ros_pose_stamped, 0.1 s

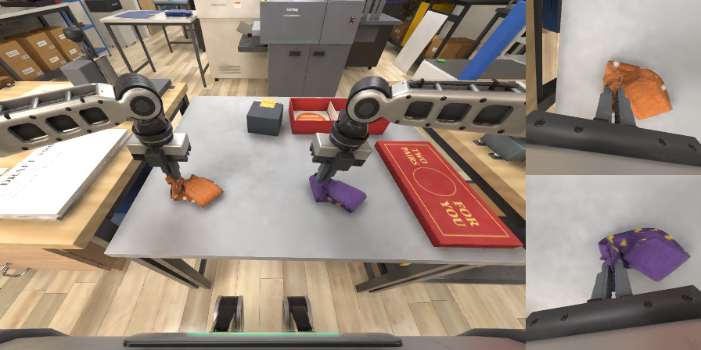R 404 -156 64, 0 10 -99, -2 -99 -10, 7. L 415 235 64, 0 10 -99, 6 -99 -10, 6. Base. Head 0 50. Camera 117 0 417, 64 0 -77, 0 -100 0
right_pose: {position: {x: 0.4040, y: -0.1558, z: 0.0639}, orientation: {x: -0.999, y: 0.009, z: -0.001, w: 0.050}}
right_gripper: {position: 0.0070}
left_pose: {position: {x: 0.4148, y: 0.2347, z: 0.0641}, orientation: {x: -0.998, y: -0.031, z: -0.002, w: 0.052}}
left_gripper: {position: 0.0062}
base: {forward: 0.0000, left: 0.0000, turn_left: 0.000}
head: {pan: 0.000, tilt: 0.872}

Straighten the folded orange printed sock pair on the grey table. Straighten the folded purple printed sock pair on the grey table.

right_pose: {position: {x: 0.4030, y: -0.1674, z: 0.0659}, orientation: {x: -0.997, y: 0.009, z: 0.000, w: 0.072}}
right_gripper: {position: 0.0063}
left_pose: {position: {x: 0.4149, y: 0.2231, z: 0.0660}, orientation: {x: -0.997, y: -0.031, z: 0.002, w: 0.074}}
left_gripper: {position: 0.0061}
base: {forward: 0.0001, left: -0.0001, turn_left: 0.000}
head: {pan: 0.001, tilt: 0.870}
